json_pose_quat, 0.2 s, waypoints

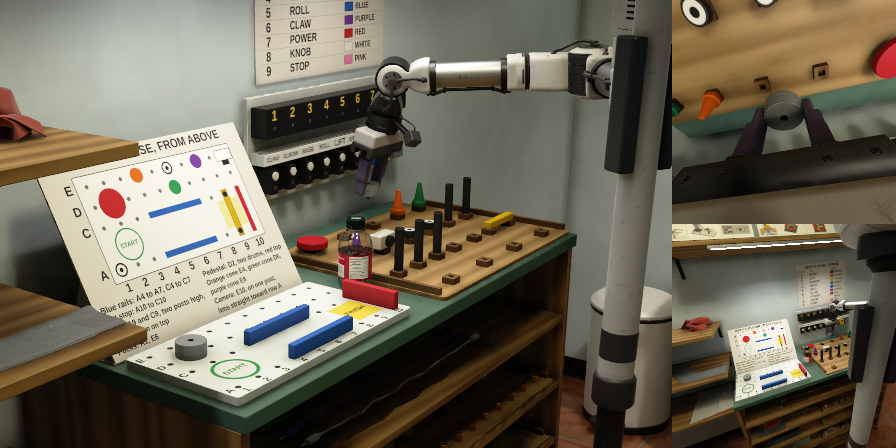R 847 123 104, 22 11 -97, -43 90 0, 43. Base. Camera -830 1109 568, 85 -46 -27, -48 -88 1
{"arm": {"position": [0.847, 0.123, 0.104], "rotation": [0.119, -0.221, 0.968, 0.028], "gripper": 0.043}, "base": [0.000, 0.000, 0.000]}

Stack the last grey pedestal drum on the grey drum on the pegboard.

{"arm": {"position": [0.814, 0.164, 0.121], "rotation": [0.116, -0.221, 0.968, 0.028], "gripper": 0.033}}
